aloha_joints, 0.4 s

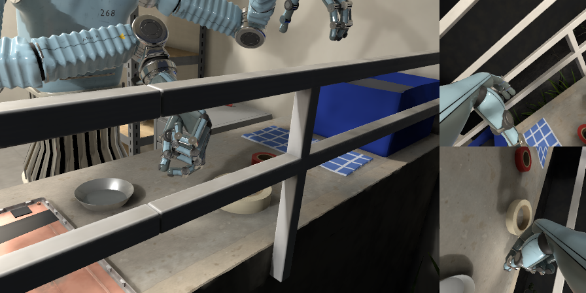R joints 63 38 -59 115 24 -96 7, 554 -67 64, 22 -74 -63, 69 58 -44, 0, tips 17 74 127, 19 90 126, 7 69 77, -9 63 71, -21 61 62. L joints 43 62 9 123 56 -100 33, 548 291 291, 0 0 -100, -100 0 0, 108, tips 16 -23 126, 25 -155 127, 7 -155 127, -11 -156 122, -28 -156 103. Torso joints 280. Camera 1034 -435 348, -66 66 -37, 68 73 6
[0.756, 1.080, 0.163, 2.143, 0.969, -1.751, 0.584, 1.00, 0.016, -0.023, 0.126, 0.025, -0.155, 0.127, 0.007, -0.155, 0.127, -0.011, -0.156, 0.122, -0.028, -0.156, 0.103, 1.102, 0.660, -1.028, 2.002, 0.411, -1.671, 0.129, 0.00, 0.017, 0.074, 0.127, 0.019, 0.090, 0.126, 0.007, 0.069, 0.077, -0.009, 0.063, 0.071, -0.021, 0.061, 0.062, 0.280]

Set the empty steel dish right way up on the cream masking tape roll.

[0.757, 1.080, 0.163, 2.143, 0.970, -1.752, 0.584, 1.00, 0.016, -0.023, 0.126, 0.025, -0.155, 0.127, 0.007, -0.155, 0.127, -0.011, -0.156, 0.122, -0.028, -0.156, 0.103, 1.039, 0.757, -1.032, 2.118, 0.360, -1.624, 0.180, 0.00, 0.016, 0.073, 0.126, 0.017, 0.105, 0.128, 0.007, 0.069, 0.081, -0.010, 0.063, 0.071, -0.021, 0.061, 0.062, 0.280]
